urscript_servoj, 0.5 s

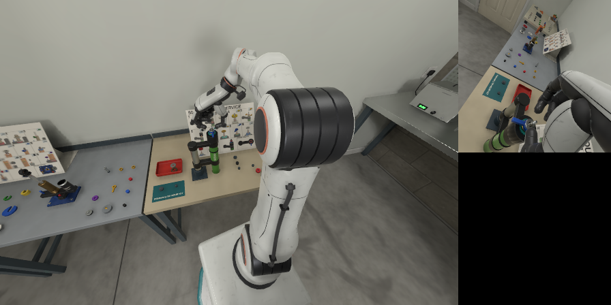R joints 17 5 97 10 93 -122, 551 -11 1083, 1 0 -100, 36 93 0, 19, tips 24 38 155, 25 94 157, 8 61 105, -14 57 94, -31 55 84. Torso joints 455. Base. Head -23 48. Camera 14 125 1521, 62 -26 -74, -39 -92 0
servoj([0.2997, 0.0941, 1.6903, 0.1790, 1.6168, -2.1366])
rq_move(220)
set_thumb([0.024, 0.038, 0.155])
set_index([0.025, 0.094, 0.157])
set_middle([0.008, 0.061, 0.105])
set_ring([-0.014, 0.057, 0.094])
set_little([-0.031, 0.055, 0.084])
set_torso([0.455])
set_base([0.000, 0.000, 0.0000])
set_head([-0.3976, 0.8299])

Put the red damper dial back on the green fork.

servoj([0.4178, 0.0754, 1.6142, 0.0780, 1.8118, -2.2569])
set_thumb([0.024, 0.038, 0.154])
set_middle([0.008, 0.062, 0.106])
set_ring([-0.014, 0.057, 0.093])
set_little([-0.030, 0.055, 0.085])
